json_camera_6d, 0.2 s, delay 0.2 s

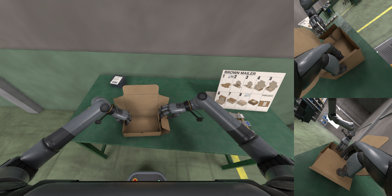R 118 121 632, -50 58 64, -86 -31 -40, 41, tips 16 18 124, 26 75 125, 6 76 125, -15 76 121. L -150 169 661, 0 66 75, -100 1 -1, 3, tips 17 -37 123, 24 -57 124, 6 -57 124, -13 -57 120. Base. Head 0 49. Camera 667, 0 -66 -75
{"right": {"position": [0.118, 0.121, 0.632], "rotation": [0.039, 0.753, -0.657, -0.863, -0.305, -0.402], "gripper": 0.041, "thumb": [0.016, 0.018, 0.124], "index": [0.026, 0.075, 0.125], "middle": [0.006, 0.076, 0.125], "ring": [-0.015, 0.076, 0.121]}, "left": {"position": [-0.150, 0.169, 0.661], "rotation": [0.013, 0.752, -0.660, -1.000, 0.010, -0.009], "gripper": 0.003, "thumb": [0.017, -0.037, 0.123], "index": [0.024, -0.057, 0.124], "middle": [0.006, -0.057, 0.124], "ring": [-0.013, -0.057, 0.120]}, "base": [0.000, 0.000, 0.000], "head": [-0.002, 0.852]}

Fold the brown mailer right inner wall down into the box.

{"right": {"position": [0.125, 0.133, 0.649], "rotation": [0.039, 0.751, -0.659, -0.766, -0.401, -0.502], "gripper": 0.040, "thumb": [0.017, 0.018, 0.124], "index": [0.026, 0.075, 0.125], "middle": [0.006, 0.074, 0.125], "ring": [-0.015, 0.076, 0.121]}, "left": {"position": [-0.152, 0.174, 0.666], "rotation": [0.015, 0.746, -0.666, -1.000, 0.009, -0.012], "gripper": 0.000, "thumb": [0.021, -0.064, 0.111], "index": [0.023, -0.041, 0.118], "middle": [0.006, -0.049, 0.121], "ring": [-0.013, -0.054, 0.118]}, "base": [0.000, 0.000, 0.000], "head": [-0.005, 0.854]}
